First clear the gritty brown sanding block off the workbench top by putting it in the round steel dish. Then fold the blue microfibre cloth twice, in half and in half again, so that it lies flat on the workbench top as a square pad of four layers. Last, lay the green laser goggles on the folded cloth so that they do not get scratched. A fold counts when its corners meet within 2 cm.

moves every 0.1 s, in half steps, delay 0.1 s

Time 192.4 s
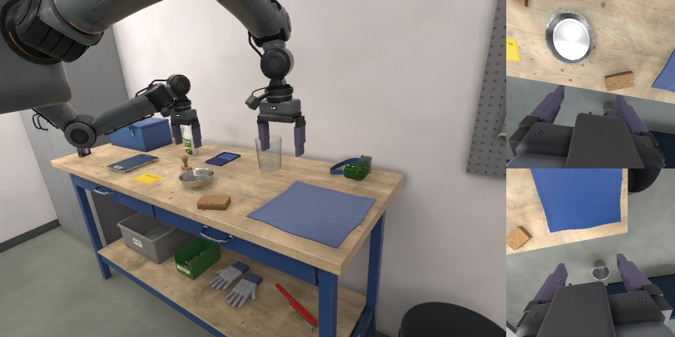C521 R512565439500600500579500439094e480466380 L432580523500600500579500439094e349554506

hold
R500496500 L500496500
R500484500e500484500 L500484500e500484500
R500468500e500466500 L500468500e500466500
R501454502e500456500 L502454499e500456500
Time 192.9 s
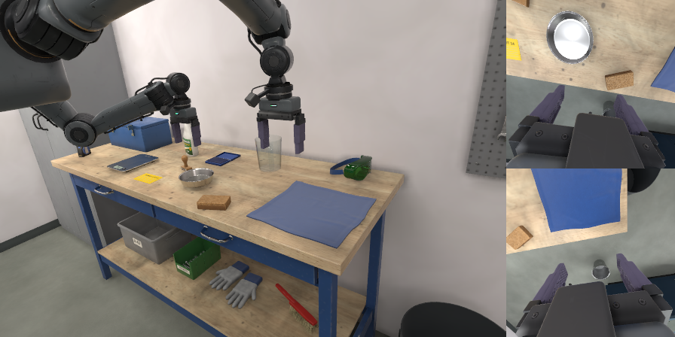C521 R512562439500600500579500439094e480465379 L432577523500600500579500439094e349553507

R500448500e499456498 L500448500e503456501
R500450500e498458496 L500450500e503456501
R500458500e500458500 L500458500e500458500
R500460500e500458500 L500460500e500458500
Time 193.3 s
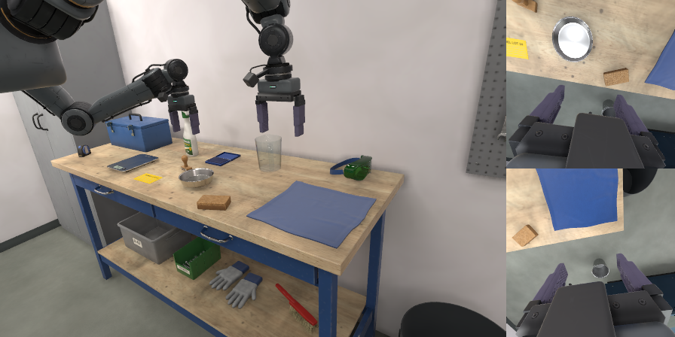C521 R512550439500600500579500439094e480453379 L432565523500600500579500439094e350541507

R499460498e500458500 L500460500e500458500
R500458500e500458500 L500458500e500458500
R500458500e500458500 L500460500e500458500
R500468500e501458502 L500468500e497460499
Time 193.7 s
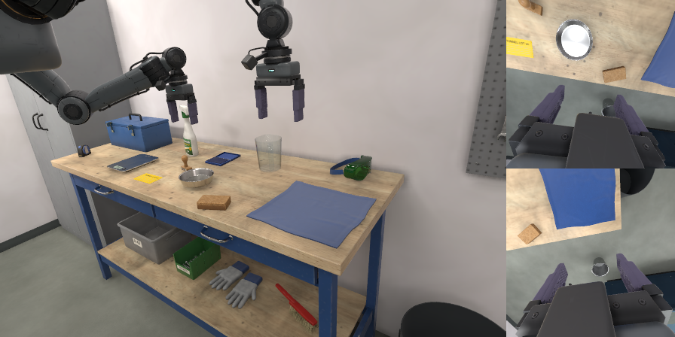C521 R512542439500600500579500439094e480446379 L432557524500600500579500439094e350534507

R500482500e502470504 L500482500e496472497
hold
hold
hold
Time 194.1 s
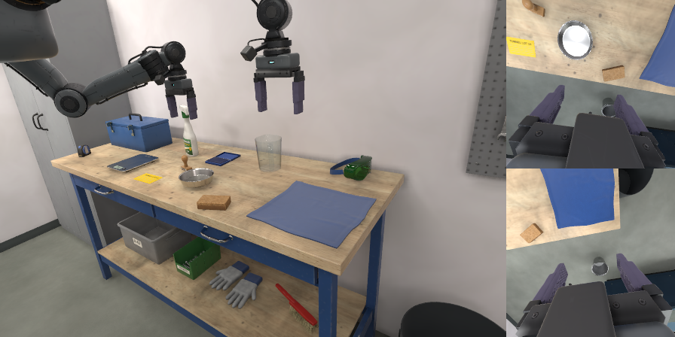C521 R512538439500600500579500439094e480440380 L432554524500600500579500439094e349528506

hold
L500498500
R500500500
R503502501502498499500
R505504502504496498500
